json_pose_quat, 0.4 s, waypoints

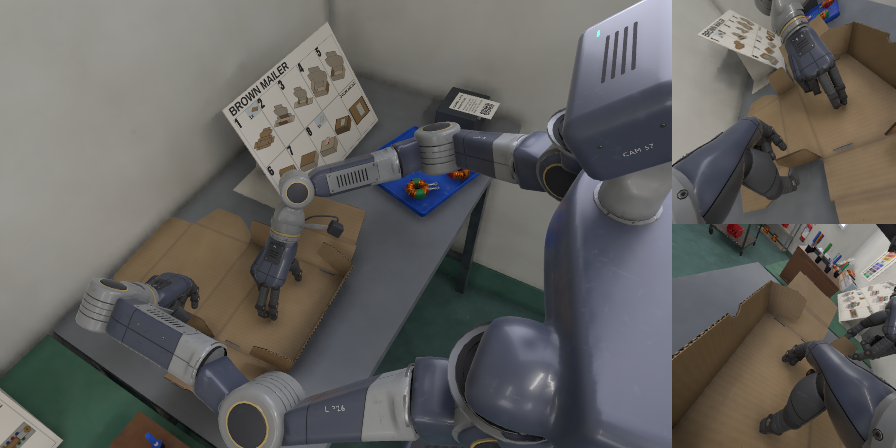R 531 27 15, 1 2 -100, 0 100 2, 91, tips 17 -7 124, 23 97 126, 5 100 124, -10 41 65, -21 39 58. L 650 177 71, -1 -1 -100, -21 98 0, 25, tips 15 -19 124, 15 -74 126, 6 -43 75, -10 -40 66, -21 -39 59. Base. Camera 105 477 922, 35 -56 -75, -88 -47 -6
{"right": {"position": [0.531, 0.027, 0.015], "rotation": [0.005, 0.003, 1.000, 0.008], "gripper": 0.091, "thumb": [0.017, -0.007, 0.124], "index": [0.023, 0.097, 0.126], "middle": [0.005, 0.100, 0.124], "ring": [-0.010, 0.041, 0.065], "little": [-0.021, 0.039, 0.058]}, "left": {"position": [0.650, 0.177, 0.071], "rotation": [0.003, 0.103, -0.995, 0.002], "gripper": 0.025, "thumb": [0.015, -0.019, 0.124], "index": [0.015, -0.074, 0.126], "middle": [0.006, -0.043, 0.075], "ring": [-0.010, -0.040, 0.066], "little": [-0.021, -0.039, 0.059]}, "base": [0.000, 0.000, 0.000]}

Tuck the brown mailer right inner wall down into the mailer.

{"right": {"position": [0.528, 0.024, -0.003], "rotation": [0.000, -0.004, 1.000, -0.002], "gripper": 0.075, "thumb": [0.015, -0.003, 0.124], "index": [0.024, 0.096, 0.126], "middle": [0.007, 0.098, 0.125]}, "left": {"position": [0.651, 0.176, 0.058], "middle": [0.006, -0.044, 0.075]}}
